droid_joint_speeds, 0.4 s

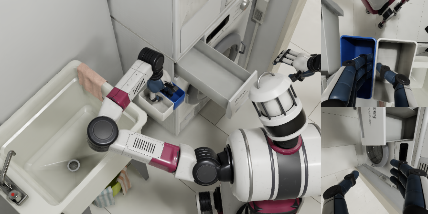R joints 132 60 66 129 -102 -45 30, 580 -151 902, 43 43 -80, 56 57 60, 75, tips 0 -47 145, 23 45 147, 0 46 146, -23 45 147. L joints 154 72 51 115 -67 -88 -8, 486 357 923, -12 -13 -98, -69 72 -1, 0, tips 0 11 144, 23 -7 146, 0 -7 146, -23 -7 146. Torso joints 106. Camera -289 369 2438, 43 0 -90, -7 -100 -3

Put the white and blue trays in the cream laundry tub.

[0.00, 0.00, 0.00, 0.00, 0.00, 0.00, 0.00, 0.40, 0.000, 0.000, 0.000, 0.000, 0.000, 0.000, 0.000, 0.000, 0.000, 0.000, 0.000, 0.000, 0.12, 0.47, 0.01, -0.35, -0.27, -0.45, -0.62, 1.00, 0.000, 0.000, 0.000, 0.000, 0.000, 0.000, 0.000, 0.000, 0.000, 0.000, 0.000, 0.000, 0.001]
